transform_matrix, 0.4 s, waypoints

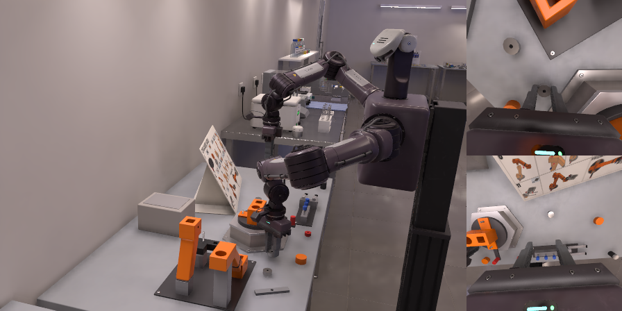R 486 -97 1042, 0 0 -100, 10 -99 0, 46. L 358 248 827, 0 0 -100, 86 -51 0, 26. Base. Camera 43 1473 1525, 34 -90 -29, -93 -36 4
right matrix: 0.995 0.101 0.001 0.486 0.101 -0.995 0.000 -0.097 0.001 0.000 -1.000 1.042; gripper: 0.046
left matrix: 0.508 0.861 -0.001 0.358 0.861 -0.508 0.001 0.248 0.000 -0.001 -1.000 0.827; gripper: 0.026
base: 0.000 0.000 0.000

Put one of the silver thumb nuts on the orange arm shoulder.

right matrix: 0.995 0.103 0.003 0.486 0.103 -0.995 0.002 -0.098 0.004 -0.001 -1.000 1.042
left matrix: 0.509 0.860 0.001 0.362 0.860 -0.509 0.005 0.238 0.005 -0.001 -1.000 0.877; gripper: 0.000
